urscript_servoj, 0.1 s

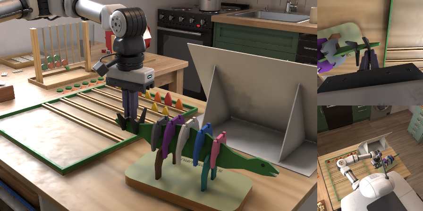R joints -16 97 92 118 85 85 73, 554 -291 138, -1 0 -100, -10 100 0, 5. Torso joints 649. Base. Camera -56 -838 487, 74 56 -37, 60 -80 0
servoj([-0.2857, 1.6869, 1.6082, 2.0646, 1.4802, 1.4856, 1.2727])
rq_move(244)
set_torso([0.649])
set_base([0.000, 0.000, 0.0000])

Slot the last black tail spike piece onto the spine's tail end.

servoj([-0.2869, 1.6857, 1.6102, 2.0643, 1.4821, 1.4844, 1.2738])
rq_move(255)
